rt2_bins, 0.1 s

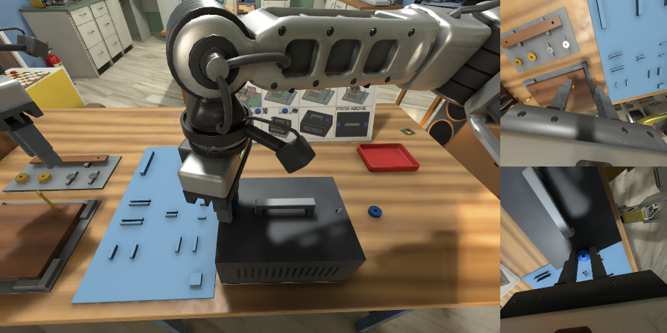R 306 6 110, 0 0 -100, -94 33 0, 23. L 409 300 147, 0 0 -100, -57 -82 0, 44. Base. Head -6 45. Camera 121 -8 370, 71 -7 -70, -10 -100 0

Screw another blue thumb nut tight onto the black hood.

0 128 128 126 128 128 128 255 128 128 128 128 128 128 154 128 128 128 128 128
